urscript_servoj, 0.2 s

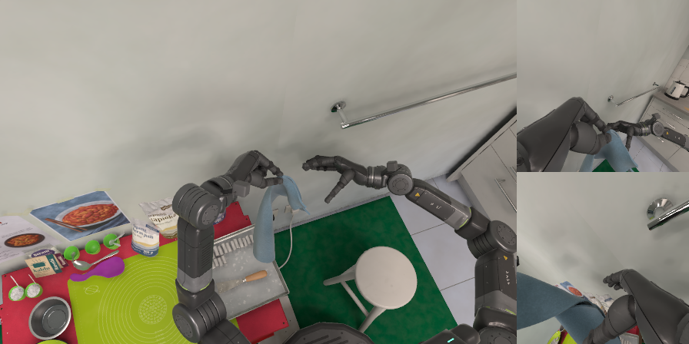R joints 69 43 -57 93 -70 29 -137, 579 -42 404, -14 97 -22, 99 15 0, 96, tips 15 -12 123, 21 106 124, 4 106 125, -13 107 122, -28 104 102. L joints 87 26 -21 80 86 -90 41, 548 102 601, -21 -74 -64, -93 36 -11, 0, tips 16 -38 125, 17 -51 126, 6 -45 63, -10 -43 56, -22 -42 51. Torso joints 217. Camera 212 286 1410, 40 -16 -90, -33 -94 2
servoj([1.1976, 0.7496, -1.0031, 1.6308, -1.2282, 0.5099, -2.3851]) # right
rq_move(0) # right
set_thumb([0.015, -0.012, 0.123]) # right
set_index([0.021, 0.106, 0.124]) # right
set_middle([0.004, 0.106, 0.125]) # right
set_ring([-0.013, 0.107, 0.122]) # right
set_little([-0.028, 0.104, 0.102]) # right
servoj([1.5271, 0.4465, -0.3730, 1.3992, 1.5047, -1.5729, 0.7168]) # left
rq_move(255) # left
set_thumb([0.016, -0.038, 0.125]) # left
set_index([0.017, -0.051, 0.126]) # left
set_middle([0.006, -0.045, 0.063]) # left
set_ring([-0.010, -0.043, 0.056]) # left
set_little([-0.022, -0.042, 0.051]) # left
set_torso([0.217])

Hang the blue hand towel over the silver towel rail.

servoj([1.1429, 0.6986, -0.9587, 1.5819, -1.1656, 0.5203, -2.4815]) # right
servoj([1.5533, 0.4120, -0.3629, 1.2924, 1.5845, -1.6290, 0.5899]) # left
set_thumb([0.021, -0.080, 0.100]) # left
set_index([0.026, -0.010, 0.098]) # left
set_middle([0.006, -0.044, 0.063]) # left
